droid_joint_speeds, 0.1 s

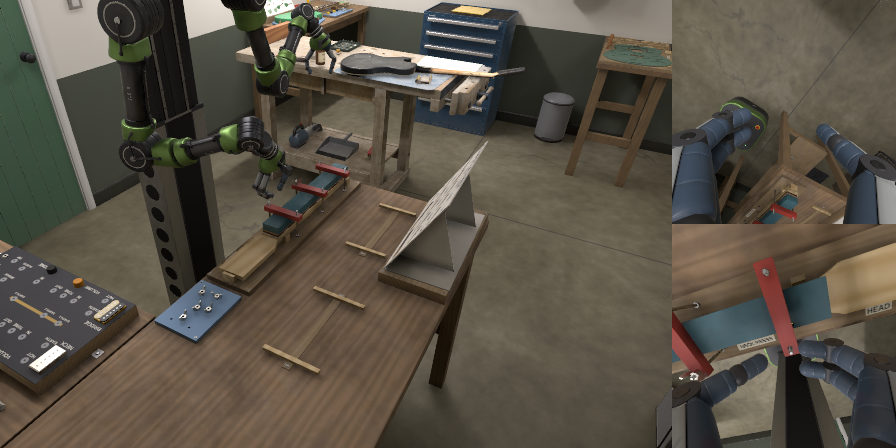R joints -20 -14 124 34 -87 126, 356 -54 1008, -1 1 -100, -20 -98 -1, 30, tips 0 -24 129, 12 22 130, -12 22 131. L joints 98 19 110 39 -108 131, 78 700 1147, 0 0 -100, 87 50 0, 71, tips 0 45 145, 12 -43 146, -12 -44 146. Torso joints 782. Base. Camera 1129 -1088 1787, -39 72 -57, 88 48 2

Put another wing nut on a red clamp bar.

[0.77, -0.06, 0.04, 0.10, -0.10, -0.24, 0.80, 0.000, 0.040, -0.004, 0.000, -0.044, 0.003, 0.000, -0.045, 0.003, 0.00, 0.00, 0.00, 0.00, 0.00, 0.00, 0.43, 0.000, 0.000, 0.000, 0.000, 0.000, 0.000, 0.000, 0.000, 0.000, 0.000, 0.000, 0.000, 0.00]
